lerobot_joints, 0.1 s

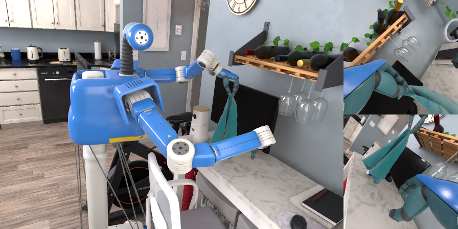R joints 18 70 -3 85 116 -67 -57, 568 -399 1123, 20 28 -94, 55 76 35, 48, tips 15 15 124, 21 79 125, 4 78 125. L joints 93 15 -47 91 39 -101 66, 562 -162 1329, 26 -5 -97, -95 18 -26, 0, tips 15 -37 125, 21 -50 126, 5 -51 126. Torso joints 729. Base. Camera -120 -1244 1654, 30 89 -35, 95 -30 6
{"right_j1.pos": 17.6, "right_j2.pos": 69.7, "right_j3.pos": -2.9, "right_j4.pos": 85.1, "right_j5.pos": 115.7, "right_j6.pos": -67.2, "right_j7.pos": -57.0, "right_grip.pos": 50, "right_thumb_x.pos": 15.3, "right_thumb_y.pos": 15.1, "right_thumb_z.pos": 124.3, "right_index_x.pos": 21.0, "right_index_y.pos": 78.9, "right_index_z.pos": 125.1, "right_middle_x.pos": 4.1, "right_middle_y.pos": 78.3, "right_middle_z.pos": 125.5, "left_j1.pos": 92.6, "left_j2.pos": 14.6, "left_j3.pos": -46.9, "left_j4.pos": 90.9, "left_j5.pos": 39.0, "left_j6.pos": -101.3, "left_j7.pos": 65.9, "left_grip.pos": 0, "left_thumb_x.pos": 15.2, "left_thumb_y.pos": -36.9, "left_thumb_z.pos": 125.4, "left_index_x.pos": 21.1, "left_index_y.pos": -49.9, "left_index_z.pos": 125.5, "left_middle_x.pos": 4.8, "left_middle_y.pos": -50.8, "left_middle_z.pos": 126.0, "t1.pos": 728.9, "forward.pos": 0.0, "left.pos": 0.0, "turn_left.pos": 0.0}

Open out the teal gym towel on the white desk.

{"right_j1.pos": 17.6, "right_j2.pos": 69.7, "right_j3.pos": -2.9, "right_j4.pos": 85.1, "right_j5.pos": 115.7, "right_j6.pos": -67.2, "right_j7.pos": -57.0, "right_grip.pos": 50, "right_thumb_x.pos": 15.2, "right_thumb_y.pos": 15.2, "right_thumb_z.pos": 124.7, "right_index_x.pos": 21.1, "right_index_y.pos": 78.7, "right_index_z.pos": 125.1, "right_middle_x.pos": 4.1, "right_middle_y.pos": 78.3, "right_middle_z.pos": 125.5, "left_j1.pos": 92.6, "left_j2.pos": 14.6, "left_j3.pos": -46.8, "left_j4.pos": 90.9, "left_j5.pos": 39.0, "left_j6.pos": -101.3, "left_j7.pos": 65.9, "left_grip.pos": 0, "left_thumb_x.pos": 18.7, "left_thumb_y.pos": -70.3, "left_thumb_z.pos": 109.7, "left_index_x.pos": 18.7, "left_index_y.pos": -28.9, "left_index_z.pos": 114.8, "left_middle_x.pos": 5.0, "left_middle_y.pos": -39.0, "left_middle_z.pos": 119.3, "t1.pos": 728.9, "forward.pos": -0.1, "left.pos": 0.1, "turn_left.pos": 0.0}
